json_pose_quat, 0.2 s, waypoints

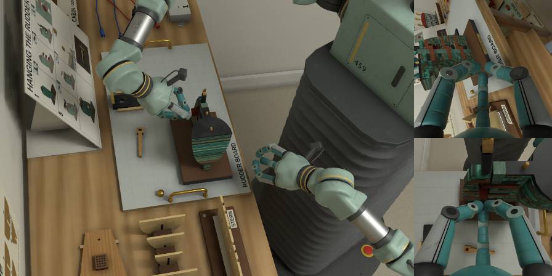R 442 -263 142, -61 28 -74, 70 63 -34, 2, tips 0 -8 147, 9 5 147, -7 4 147. L 346 -61 100, 6 -83 -55, -73 34 -60, 9, tips 0 12 146, 11 -6 147, -11 -6 147. Base. Camera 975 382 1215, -41 -42 -81, -80 60 9
{"right": {"position": [0.442, -0.263, 0.142], "rotation": [0.359, -0.429, -0.828, 0.017], "gripper": 0.002, "thumb": [0.000, -0.008, 0.147], "index": [0.009, 0.005, 0.147], "middle": [-0.007, 0.004, 0.147]}, "left": {"position": [0.346, -0.061, 0.100], "rotation": [0.163, 0.362, -0.802, 0.446], "gripper": 0.009, "thumb": [0.000, 0.012, 0.146], "index": [0.011, -0.006, 0.147], "middle": [-0.011, -0.006, 0.147]}, "base": [0.000, 0.000, 0.000]}

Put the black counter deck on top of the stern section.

{"right": {"position": [0.440, -0.263, 0.142], "gripper": 0.000, "thumb": [0.000, -0.004, 0.146], "index": [0.004, 0.002, 0.147], "middle": [-0.005, 0.003, 0.147]}, "left": {"rotation": [0.164, 0.362, -0.801, 0.447], "thumb": [0.000, 0.013, 0.146], "index": [0.010, -0.007, 0.146], "middle": [-0.010, -0.006, 0.146]}}
